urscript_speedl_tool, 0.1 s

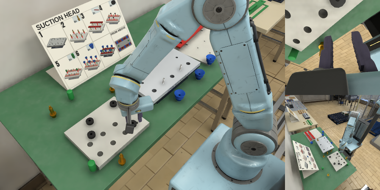R -43 663 496, 1 100 1, 96 -1 29, 30. Base. Camera 769, 0 73 68, 100 0 0

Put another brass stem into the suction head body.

speedl(in_tool([-0.184, -0.134, 0.021, 0.00, 0.00, 0.00]), a=5)
rq_move(150)
set_base([0.000, 0.000, 0.00])
